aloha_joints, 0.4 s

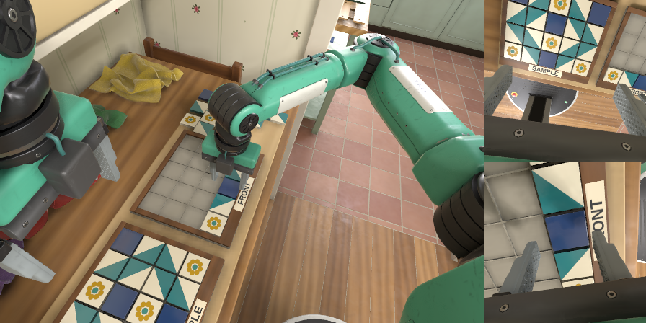R joints 87 70 -86 122 90 -92 146, 471 -344 907, -1 0 -100, -100 8 1, 57. L joints 102 1 -67 71 94 -115 74, 577 -82 1154, 0 0 -100, 0 -100 0, 110. Torso joints 556. Base. Camera 399 15 1435, 8 -62 -78, -96 -25 9
[1.777, 0.009, -1.174, 1.240, 1.647, -2.011, 1.289, 1.00, 1.510, 1.226, -1.497, 2.129, 1.567, -1.600, 2.556, 0.52, 0.556, 0.000, 0.000, 0.000]

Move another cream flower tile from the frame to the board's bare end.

[1.781, 0.010, -1.181, 1.240, 1.653, -2.006, 1.290, 1.00, 1.521, 1.032, -1.523, 2.151, 1.560, -1.588, 2.772, 0.52, 0.556, 0.000, 0.000, 0.000]
